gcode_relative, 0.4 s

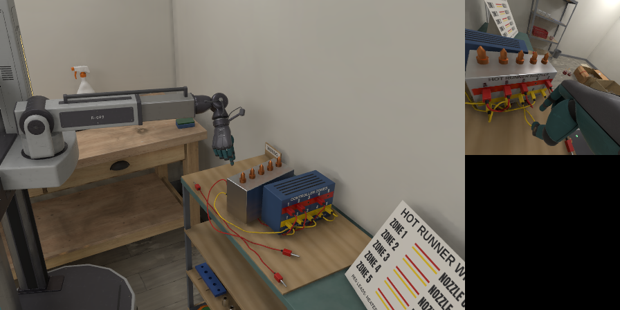R 746 -20 995, 29 -3 -96, -26 -96 -5, 10, tips 15 27 122, 15 68 123, 6 36 87, -8 31 78, -18 33 70. Base. Camera 516 -1582 1884, 13 87 -48, 99 -14 1

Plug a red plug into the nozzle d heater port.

G91 G1 X-11.9 Y11.9 Z-3.1 A-1.4 B-1.0 C15.9 S10.1
